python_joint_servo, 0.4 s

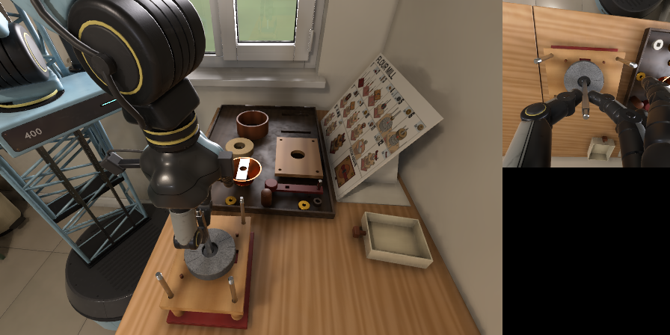R joints 25 34 31 105 -20 48 -106, 697 -1 1031, -1 4 -100, -53 85 4, 5, tips 0 -17 176, 30 97 176, 0 11 178, -30 100 174. Torso joints 555. Camera 912 -141 1364, -46 60 -66, 81 59 -3
arm.servo_j([0.435, 0.586, 0.549, 1.841, -0.351, 0.830, -1.844])
arm.gripper.move(0.005)
arm.move_thumb(0.000, -0.017, 0.176)
arm.move_index(0.030, 0.097, 0.176)
arm.move_middle(0.000, 0.011, 0.178)
arm.move_ring(-0.030, 0.100, 0.174)
torso.move(0.555)

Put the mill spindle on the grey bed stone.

arm.servo_j([0.435, 0.587, 0.549, 1.840, -0.352, 0.830, -1.844])
arm.gripper.move(0.152)
arm.move_thumb(0.000, -0.090, 0.177)
arm.move_index(0.030, 0.124, 0.158)
arm.move_middle(0.000, 0.090, 0.178)
arm.move_ring(-0.030, 0.124, 0.157)
